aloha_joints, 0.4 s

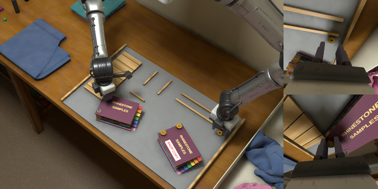R joints -9 11 -50 87 0 -74 71, 196 -46 897, 0 0 -100, 35 94 0, 21. L joints -31 54 -49 91 7 -31 61, 9 397 881, 0 -1 -100, -1 100 -1, 34. Torso joints 705. Base. Camera 799 666 2185, -44 -38 -81, -65 76 0
[-0.540, 0.940, -0.853, 1.591, 0.131, -0.548, 1.071, 0.36, -0.155, 0.185, -0.866, 1.526, -0.001, -1.284, 1.240, 0.23, 0.705, 0.000, 0.000, 0.000]

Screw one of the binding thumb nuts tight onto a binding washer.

[-0.543, 0.942, -0.852, 1.596, 0.129, -0.550, 1.073, 0.36, -0.275, 0.052, -0.634, 1.513, -0.127, -1.267, 1.748, 0.17, 0.704, 0.000, 0.000, 0.000]
